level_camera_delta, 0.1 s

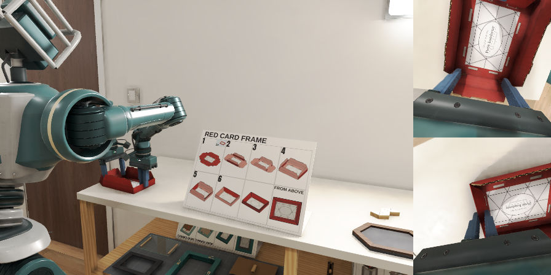R -257 463 1240, 0 100 0, -87 0 48, 12. L -401 458 1320, 12 99 -7, -49 0 -87, 91. Base. Camera 1287, 0 21 98, 100 -1 0

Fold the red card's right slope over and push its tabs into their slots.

R503503500499500501497 L501509500500500500501 B500500500
